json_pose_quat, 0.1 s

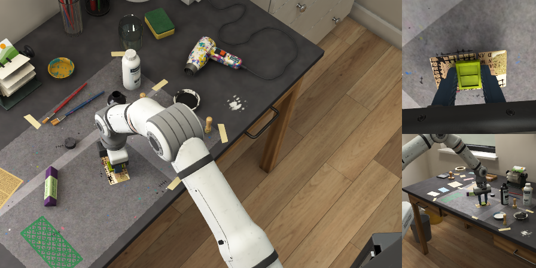R 394 -519 778, 0 0 -100, -27 96 0, 30. Camera 326 415 2415, -9 -53 -84, -100 7 6
{"arm": {"position": [0.394, -0.519, 0.778], "rotation": [0.000, -0.135, 0.991, -0.002], "gripper": 0.030}}

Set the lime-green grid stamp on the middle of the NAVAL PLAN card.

{"arm": {"position": [0.395, -0.518, 0.778], "gripper": 0.051}}
